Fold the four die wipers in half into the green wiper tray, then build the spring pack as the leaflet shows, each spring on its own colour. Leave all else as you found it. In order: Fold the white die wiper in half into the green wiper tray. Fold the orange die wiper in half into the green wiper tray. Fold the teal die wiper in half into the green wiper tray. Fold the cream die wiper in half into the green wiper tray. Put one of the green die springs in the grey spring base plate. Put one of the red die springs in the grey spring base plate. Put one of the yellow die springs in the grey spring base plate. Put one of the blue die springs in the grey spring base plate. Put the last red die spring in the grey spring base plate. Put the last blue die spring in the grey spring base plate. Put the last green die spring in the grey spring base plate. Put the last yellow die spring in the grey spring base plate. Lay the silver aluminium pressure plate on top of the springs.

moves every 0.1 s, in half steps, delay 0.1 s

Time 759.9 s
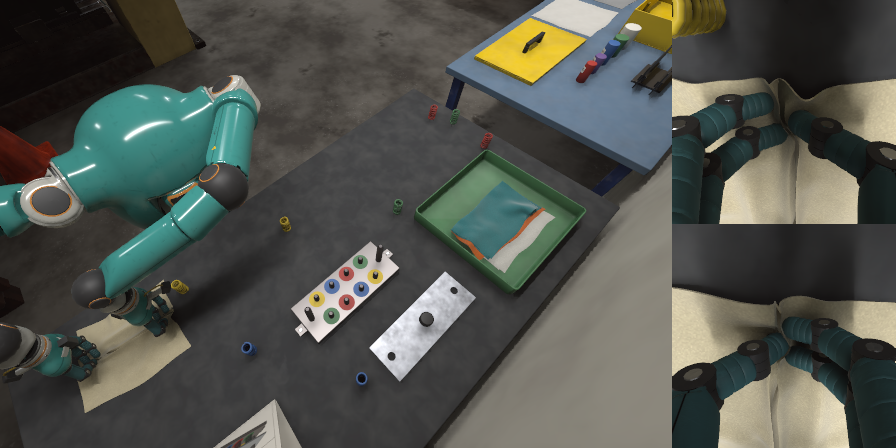C559 R345692275499600501439498579000t500494642i512507644m488508645e283602297 L382692300498600502553503415002t500511641i512487643m488496643e440619343

Li500507498m500507498
Lt500494498i500506499
Lt500493498i500506499m500508498
hold
Lm500508497
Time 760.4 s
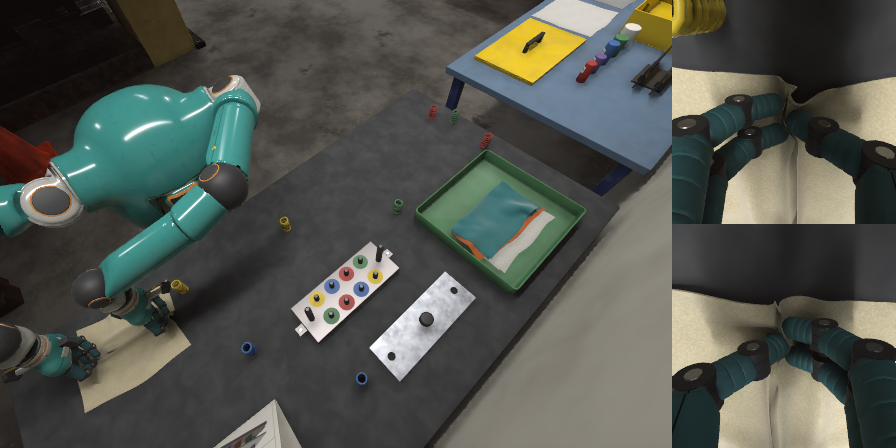C559 R345692275499600501439498579000t500494642i512507644m488508645e283602297 L382692300498600502553503415000t500510641i512491643m488497644e440618344

Lt500492497i500506498m500509496
Lt500489495i500508497m500511495
Lt500481490i500514493m500518491
Lt500480489i500515493m500519490
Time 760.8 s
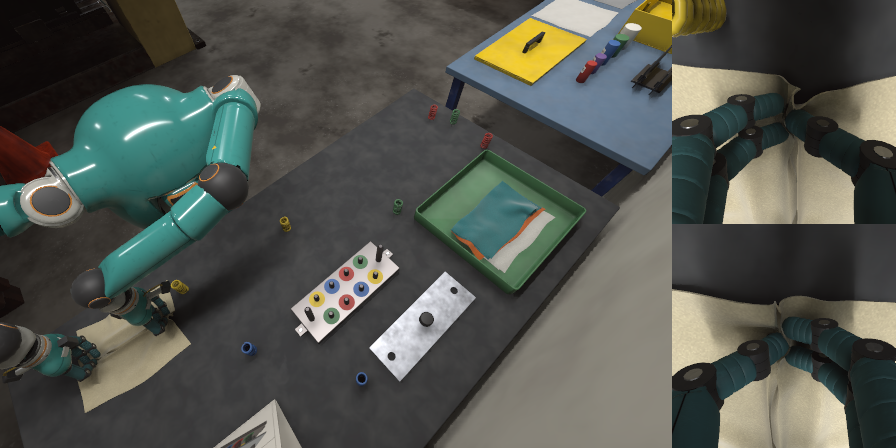C559 R345692275499600501439498579000t500494642i512507644m488508645e283602297 L382692300498600502553503415000t500509641i512493643m488497644e440618344

hold
Lm500520490
R500502498 L502504500t500481489
R500496496 L502500500i500514493
R500490498 L502494498500500498500t500480489
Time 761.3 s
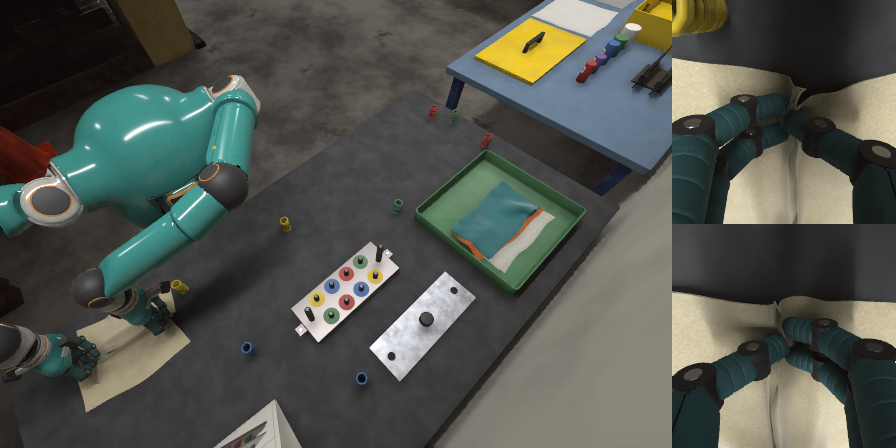C559 R345692275499600501439498579000t500495642i512507644m488507644e283602297 L381692300498600502552503415000t500508641i512494643m488497644e440618344

R500486500t500521488m500482491 L502486500
R500482500500502500500 L500480502
R500476498i500482491 L500476500500498500500i500514493
R498468496498502500500 L500466498498496500500
